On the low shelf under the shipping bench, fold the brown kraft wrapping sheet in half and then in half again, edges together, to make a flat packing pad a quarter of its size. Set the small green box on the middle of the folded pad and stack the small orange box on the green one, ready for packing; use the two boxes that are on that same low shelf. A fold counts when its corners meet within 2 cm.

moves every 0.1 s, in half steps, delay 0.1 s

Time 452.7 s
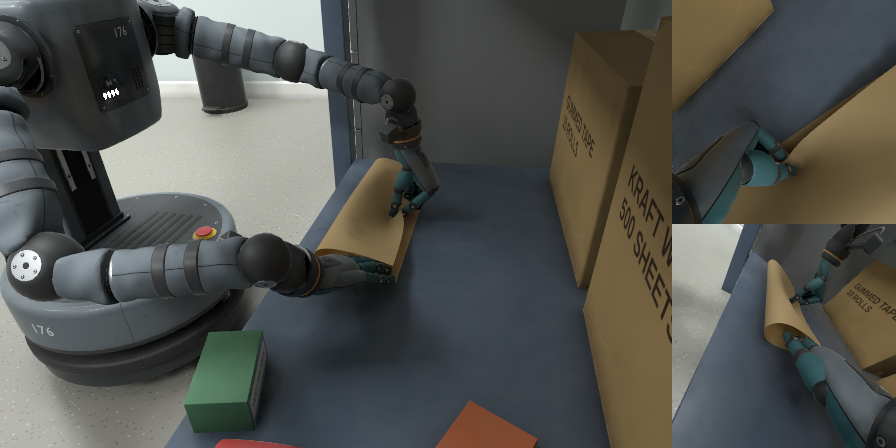C531 R491619381509599511564486576030t556603575i526642599m505654602r483643599l460621588e409573356 L522610441456589513415455526000t517461626i519449626m506455563r490457556l478458551e474545486

R485496450
R492498474
hold
hold
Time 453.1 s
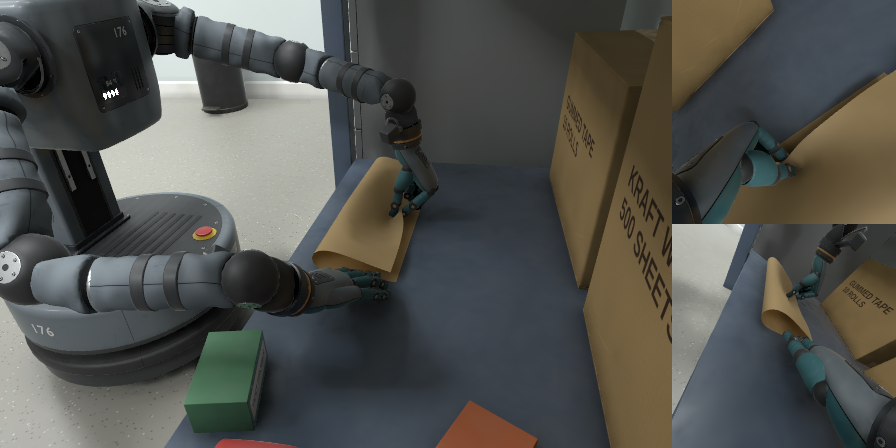C531 R488619373509599511564486576030t556603575i526642599m505654602r483643599l460621588e407571352 L522610441456589513415455526000t517461626i519449626m506455563r490457556l478458551e474545486

L500500500500500500500
hold
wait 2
R499500499
hold
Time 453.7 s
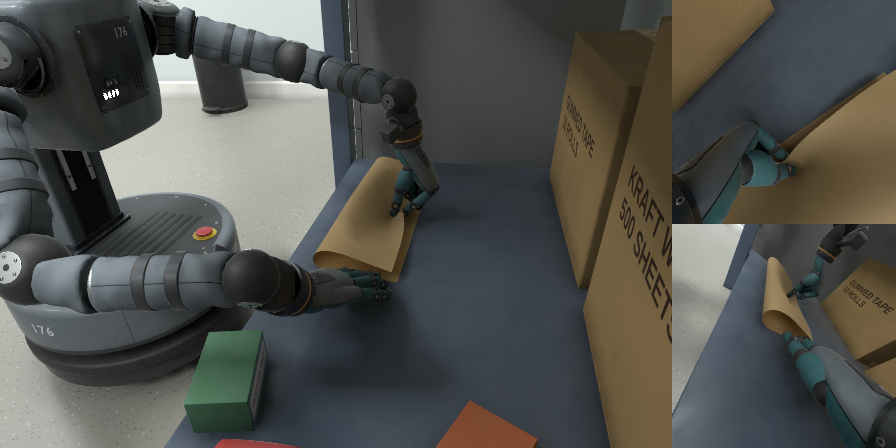C531 R489619373509599511564486576030t556603575i526642599m505654602r483643599l460621588e407571352 L522610441456589513415455526000t517461626i519448626m506455563r490457556l478458551e474544486

R492500480501500499500
R485500453503500497500
R487484457
R493462481
